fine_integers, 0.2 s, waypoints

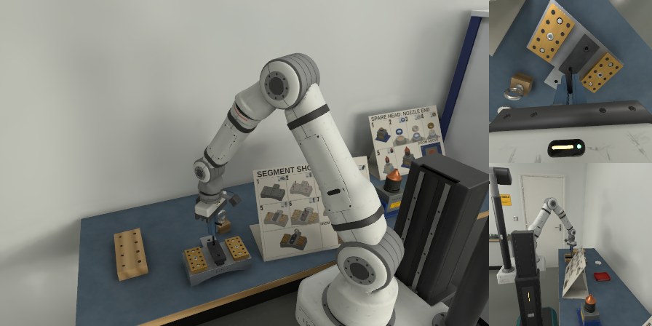R 247 -425 128, 0 -1 -100, 81 59 0, 5. Base. Camera 543 343 806, -41 -78 -47, -88 47 0
24742,-42515,12789,14288,27939,-73,533,0,0,0

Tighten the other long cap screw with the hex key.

24786,-42427,13073,10903,29420,-65,38,-10,6,4
